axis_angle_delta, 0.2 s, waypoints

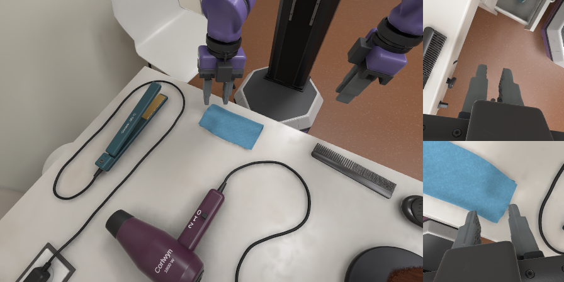R 573 -23 830, 28 -6 -96, 60 -76 23, 37. L 437 239 842, 18 -13 -98, -96 -26 -14, 18. Camera 830 180 1241, -32 -32 -89, -52 84 -12

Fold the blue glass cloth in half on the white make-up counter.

right position: 0.7 0.3 -0.1; rotation: 0.22 0.32 -0.92 12.5
left position: 0.0 0.1 -0.1; rotation: -0.08 0.99 -0.07 0.3
